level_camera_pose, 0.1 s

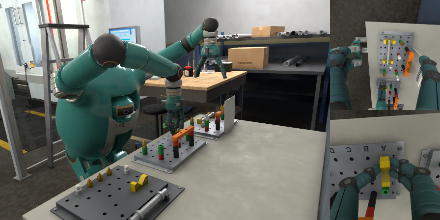R 26 346 910, 0 100 -2, 57 1 82, 12, tips 0 -15 145, 12 14 147, -12 14 146. L 217 164 1176, 0 100 0, 82 0 -58, 126, tips 0 75 145, 12 -74 147, -12 -74 147. Base. Camera 390, -1 27 96, 100 4 0
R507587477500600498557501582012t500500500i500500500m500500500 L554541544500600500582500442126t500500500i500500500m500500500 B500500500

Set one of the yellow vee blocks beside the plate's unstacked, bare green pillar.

R506587477502600502557497582000t500507497i500493498m500494498
